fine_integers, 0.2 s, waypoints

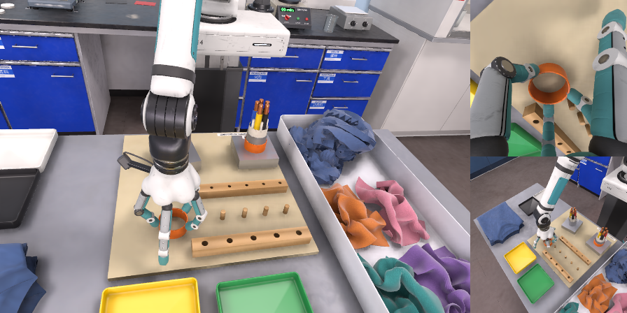R 590 -145 43, 0 0 -100, -9 100 0, 55, tips 0 -34 146, 98 -32 141, 21 30 146, -21 30 147, -89 -29 145. Camera 995 -156 548, -74 23 -63, 21 97 11
59020,-14543,4307,-1345,31375,-69,5529,0,-3398,14643,9798,-3167,14137,2134,2952,14648,-2148,2955,14661,-8896,-2888,14480

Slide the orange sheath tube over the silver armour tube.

59071,-14534,5318,-1345,31373,-73,4062,0,-2561,14328,9958,-3238,14050,1675,2349,14377,-1689,2306,14425,-8908,-2879,14471
